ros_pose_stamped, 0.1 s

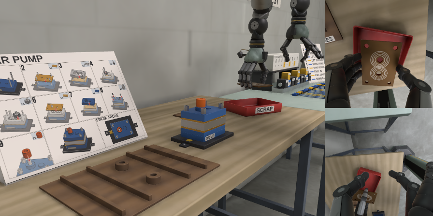R 395 -296 222, 0 0 -100, -100 0 0, 46, tips 0 -32 145, 23 102 129, 0 31 147, -23 102 129. L 488 -97 125, 0 0 -100, -32 -95 0, 78, tips 0 49 145, 23 -46 146, 0 -46 146, -23 -46 146. Base. Camera -30 1085 287, 64 -73 -21, -75 -66 -1
right_pose: {position: {x: 0.3948, y: -0.2958, z: 0.2217}, orientation: {x: -0.706, y: 0.708, z: 0.002, w: 0.001}}
right_gripper: {position: 0.0457}
right_thumb: {thumb_x: 0.0000, thumb_y: -0.0324, thumb_z: 0.1450}
right_index: {index_x: 0.0230, index_y: 0.1021, index_z: 0.1293}
right_middle: {middle_x: 0.0000, middle_y: 0.0310, middle_z: 0.1467}
right_ring: {ring_x: -0.0230, ring_y: 0.1024, ring_z: 0.1291}
left_pose: {position: {x: 0.4879, y: -0.0966, z: 0.1248}, orientation: {x: -0.986, y: 0.165, z: 0.001, w: 0.001}}
left_gripper: {position: 0.0778}
left_thumb: {thumb_x: 0.0000, thumb_y: 0.0492, thumb_z: 0.1449}
left_index: {index_x: 0.0230, index_y: -0.0464, index_z: 0.1464}
left_middle: {middle_x: 0.0000, middle_y: -0.0462, middle_z: 0.1465}
left_ring: {ring_x: -0.0230, ring_y: -0.0461, ring_z: 0.1465}
base: {forward: 0.0000, left: 0.0000, turn_left: 0.000}

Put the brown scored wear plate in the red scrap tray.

right_pose: {position: {x: 0.3947, y: -0.2955, z: 0.2219}, orientation: {x: -0.706, y: 0.708, z: 0.002, w: 0.001}}
right_gripper: {position: 0.0459}
right_index: {index_x: 0.0230, index_y: 0.1020, index_z: 0.1295}
right_middle: {middle_x: 0.0000, middle_y: 0.0311, middle_z: 0.1467}
right_ring: {ring_x: -0.0230, ring_y: 0.1025, ring_z: 0.1290}
left_pose: {position: {x: 0.4950, y: -0.1004, z: 0.1054}, orientation: {x: -0.980, y: 0.201, z: 0.000, w: 0.000}}
left_gripper: {position: 0.0628}
left_thumb: {thumb_x: 0.0000, thumb_y: 0.0166, thumb_z: 0.1392}
left_index: {index_x: 0.0230, index_y: -0.0276, index_z: 0.1445}
left_middle: {middle_x: 0.0000, middle_y: -0.0274, middle_z: 0.1445}
left_ring: {ring_x: -0.0230, ring_y: -0.0273, ring_z: 0.1445}
